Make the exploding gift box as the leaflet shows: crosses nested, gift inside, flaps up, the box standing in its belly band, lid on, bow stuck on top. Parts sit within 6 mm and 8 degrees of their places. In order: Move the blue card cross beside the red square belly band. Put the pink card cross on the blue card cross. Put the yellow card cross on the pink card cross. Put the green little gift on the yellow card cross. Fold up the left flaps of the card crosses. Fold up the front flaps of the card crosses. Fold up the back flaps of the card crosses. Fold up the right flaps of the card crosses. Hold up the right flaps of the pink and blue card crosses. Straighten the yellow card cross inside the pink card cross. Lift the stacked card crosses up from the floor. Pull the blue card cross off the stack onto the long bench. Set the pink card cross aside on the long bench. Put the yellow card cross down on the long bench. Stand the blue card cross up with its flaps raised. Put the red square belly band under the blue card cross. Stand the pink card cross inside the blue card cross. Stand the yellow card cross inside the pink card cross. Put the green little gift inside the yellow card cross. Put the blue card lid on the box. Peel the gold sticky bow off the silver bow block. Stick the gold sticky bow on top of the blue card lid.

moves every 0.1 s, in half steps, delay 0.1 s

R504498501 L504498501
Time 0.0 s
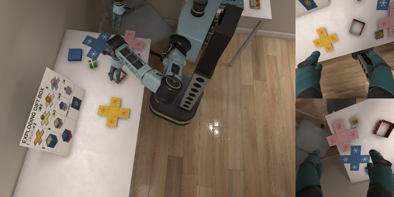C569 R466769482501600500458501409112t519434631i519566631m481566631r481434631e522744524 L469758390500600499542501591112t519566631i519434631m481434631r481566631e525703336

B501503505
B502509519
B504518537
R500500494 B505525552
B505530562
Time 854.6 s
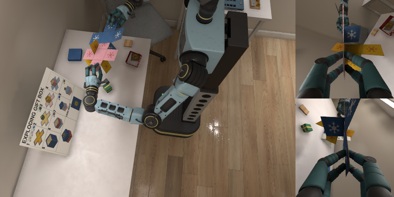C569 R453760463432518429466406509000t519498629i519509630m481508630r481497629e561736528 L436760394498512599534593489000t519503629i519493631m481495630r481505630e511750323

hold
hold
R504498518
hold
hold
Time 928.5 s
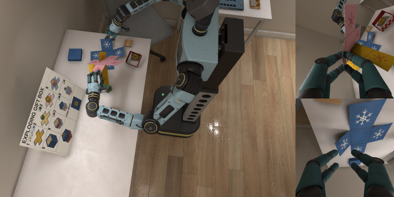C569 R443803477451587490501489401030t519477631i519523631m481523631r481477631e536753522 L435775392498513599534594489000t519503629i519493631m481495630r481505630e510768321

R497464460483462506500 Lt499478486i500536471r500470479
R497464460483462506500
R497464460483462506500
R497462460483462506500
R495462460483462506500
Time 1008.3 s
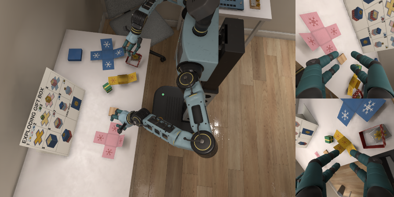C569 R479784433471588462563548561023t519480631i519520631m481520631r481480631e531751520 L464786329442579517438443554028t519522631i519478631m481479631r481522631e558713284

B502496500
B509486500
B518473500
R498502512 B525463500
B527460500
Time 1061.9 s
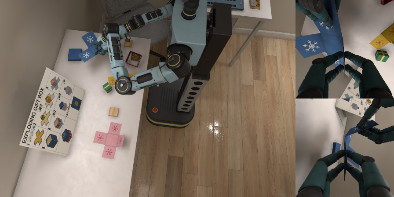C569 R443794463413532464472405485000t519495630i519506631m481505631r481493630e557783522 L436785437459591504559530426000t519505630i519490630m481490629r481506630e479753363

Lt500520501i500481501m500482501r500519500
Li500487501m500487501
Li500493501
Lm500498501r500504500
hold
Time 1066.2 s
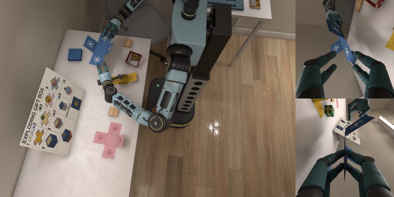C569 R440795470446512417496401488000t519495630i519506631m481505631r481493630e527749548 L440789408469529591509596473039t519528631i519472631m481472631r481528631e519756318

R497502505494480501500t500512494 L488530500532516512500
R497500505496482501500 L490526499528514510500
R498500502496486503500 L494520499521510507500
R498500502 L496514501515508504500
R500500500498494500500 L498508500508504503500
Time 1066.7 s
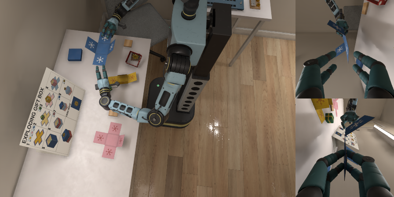C569 R439796471458508410499400492000t519495630i519506631m481505631r481493630e521749544 L437795407479506598501600494039t519528631i519472631m481472631r481528631e518770330

hold
R502498500 L502500500
hold
hold
L501500510
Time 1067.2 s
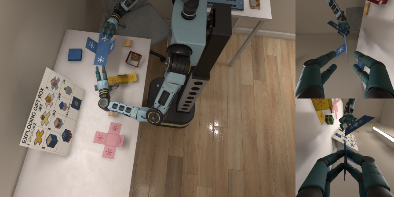C569 R438796470461507408499400493000t519495630i519506631m481505631r481493630e520749544 L437796408481502598499600498039t519528631i519472631m481472631r481528631e517772333

L499502520502500498500
L495504537503500495500
L492506547503500495500
L491506556503500495500
L492506558503500495500e476512534
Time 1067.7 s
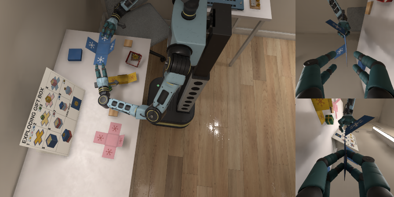C569 R438796470460507408499400493000t519495630i519506631m481505631r481493630e520749544 L436797413481501598501600500039t519528631i519472631m481472631r481528631e516773335

L493504553505500495500
L496504547505500495500
L497504537503500495500
L500502526
L500500516
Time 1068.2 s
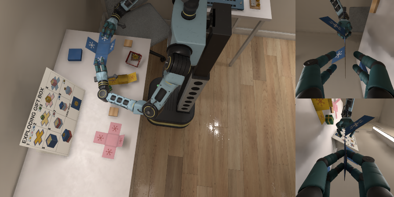C569 R438796471460507408499400493000t519495630i519506631m481505631r481493630e520749544 L434798424481498598505600503039t519528631i519472631m481472631r481528631e512776342

hold
hold
hold
Lt500495500i500506500m500505500r500494500
hold
Lt500495500m500505500r500494500
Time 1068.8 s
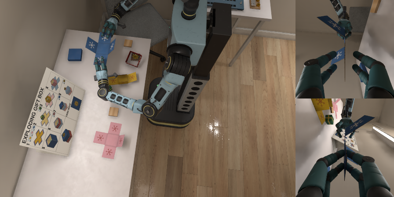C569 R438796471460507408499400493000t519495630i519506631m481505631r481493630e520749544 L434798425481498598505600503035t519526631i519475631m481474631r481526631e512776343

Lt500495500i500506500m500505500r500494500
Lt500495500i500506500m500505500r500494500
Lt500495500i500506500m500505500r500494500
Lt500495500i500506500m500505500r500494500
Lt500495500i500506500m500505500r500494500
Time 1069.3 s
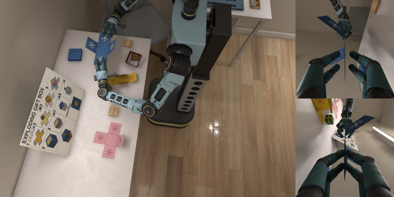C569 R438796471460507408499400493000t519495630i519506631m481505631r481493630e520749544 L434798425481498598505600503019t519518631i519483631m481481631r481517631e512776343

Lt500495500i500506500m500505500r500494500
Lt500495500i500506500m500505500r500494500
Lt500495500i500506500m500505500r500494500
Lt500495500i500506500m500505500r500494500
Lt500495500i500505500m500505500r500494500
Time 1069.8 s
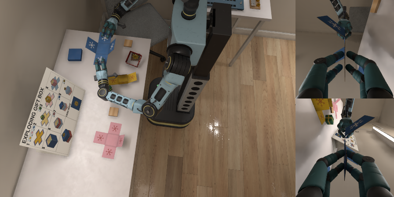C569 R438796471460507408499400493000t519495630i519506631m481505631r481493630e520749544 L434798425481498598505600503002t519510631i519492631m481488631r481509631e512776343

Lt500495500i500501500m500505500r500498500
Lt500498500m500505500
Lt500498499i500506498m500503499r500494498
Lt500493496i500516493m500511495r500485493
Lt499487493i500523487m500518489r500478487
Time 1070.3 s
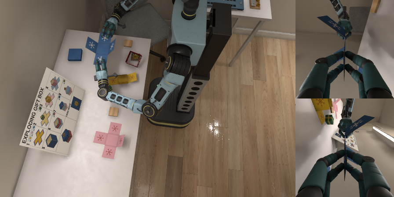C569 R438796471460507408499400493000t519495630i519506631m481505631r481494630e520749544 L434798425481498598505600503000t519507631i519493632m481492631r481506632e512776343

Lt500486492i500524486m500521488r500476486
hold
Lt500487493
hold
L502496498498500500500
L502494500492500501500
Rt499511495i500477486m500478486r500519490 L502488500484500502500
L502484500476502503500
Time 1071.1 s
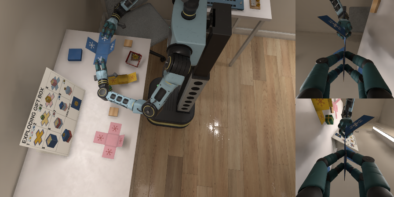C569 R438796470460507408499400493000t519495630i519506631m481505631r481494630e520749544 L434798425481500598505600501000t519505630i519494631m481493631r481505631e512776342

L502482500470502504500
L500482500468502504500
L502482502466502505500
L502482502466502505500e469450466
L503482504466502505500
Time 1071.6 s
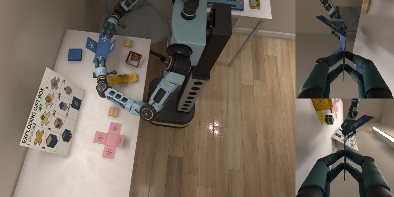C569 R438796470461507408499400493000t518495631i519506630m481505631r481493630e520749544 L434795425482518597503598482000t519505630i519494631m481493631r481505631e509770336

L503482504466502505500
L503480504466504505500
L503480506466502503500
L503482506466502503500
L503482508466502505500
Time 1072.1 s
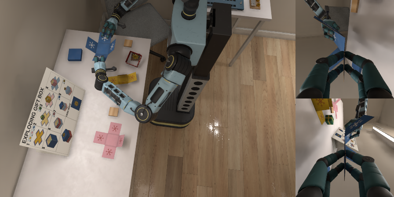C569 R438796470461507408499400493000t518495631i519506630m481505631r481493630e520749543 L434792426482540590500591459000t519505630i519494632m481493631r481505631e503759330

L503482508466502505500
L503482508466502505500
L501484508466502505500
L501484508466504505500
L501484510466502503500
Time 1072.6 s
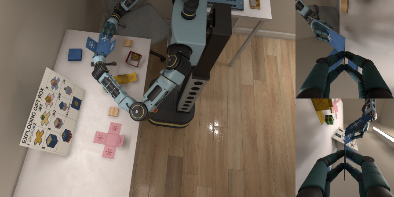C569 R438796470461507408499400493000t518494631i519506630m481505631r481493630e520749544 L434789428482560578497579439000t519505630i519494632m481493631r481505631e497752330

L504484512466502503500
Rt500512494i500479487 L504486514466502505500
L504488514464502505500
L504488514464502505500
L504488514464502505500
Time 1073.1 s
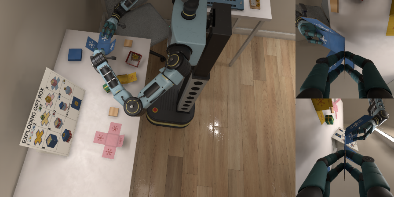C569 R438796471460507408499400493000t518494631i519506630m481505631r481493630e520749544 L434787430481576562494562422000t519505630i519494632m481493631r481505631e490748335

L504488514464502505500t500488494m500520488
L504488516464502505500
L504490516464502503500e460472550
L504490516464502505500
L504492516464502505500
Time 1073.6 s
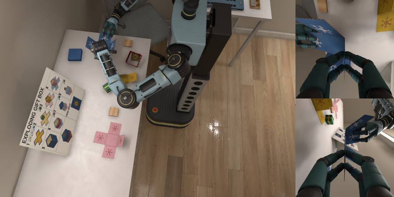C569 R438796471460507408499400493000t518494631i519506630m481505631r481493630e520749544 L434785432479588542492541409000t519505630i519494632m481494630r481505631e482744343

L504492516464504505500
L504494516464502505500
L504494516464502505500
L504496516464502505500
L504496516464502505500
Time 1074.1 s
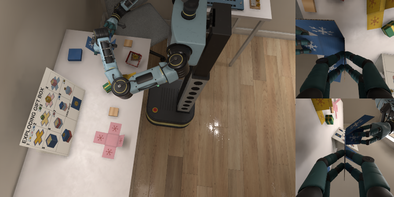C569 R438796471460507408499400493000t518494631i519506630m481505630r481493630e520749544 L434784435477595519490517402000t519505630i519494632m481494630r481505631e475739355

L504498518464502505500
L506498517464502505500
L504498518464504505500
L506500515464504505500
L506500515466502505500t500489495i499524485
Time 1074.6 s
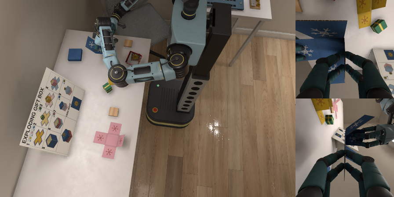C569 R438796471460507408499400493000t518494631i519506630m481505630r481493630e520749544 L435784439474596495488492401000t519505630i519494632m481494630r481505631e472735369

L506502513468502504500
L504500512472502504500
L505502509478502503500
L505500505484502502500
L504500501490502501500
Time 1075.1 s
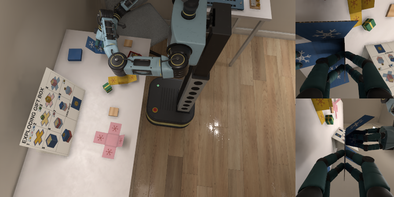C569 R438796471460507408499400493000t518494631i519506630m481504630r481493630e520749544 L435784441472592475488470405000t519505630i519494632m481494630r481505631e472733382

hold
hold
hold
L501498494506500499500
L501496490516500498500
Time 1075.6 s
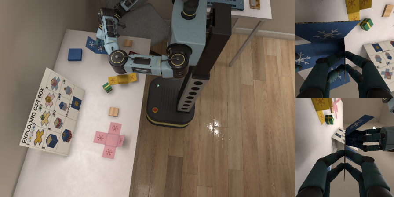C569 R438796471461507408499400493000t518494631i519506630m481505630r481493630e520749544 L435784442471591471488466407000t519505630i519494632m481494630r481505632e472732385

L498496484528500496500i499525485m499519489r499477486
L497496478536500495500
L499496476542498494500
L498496474544498494500
L498496474544498494500e512516410
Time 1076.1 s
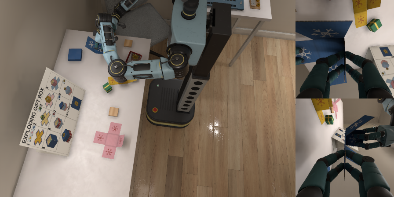C569 R438796471460507408499400493000t518494631i519506630m481504630r481493630e520749544 L435784439474596491488487402000t519505630i519494631m481494630r481505631e472734374

L498498474544498496500
L500498474546498496500
L500502474546498494500
L500504474546500494500
L501506476544500494500
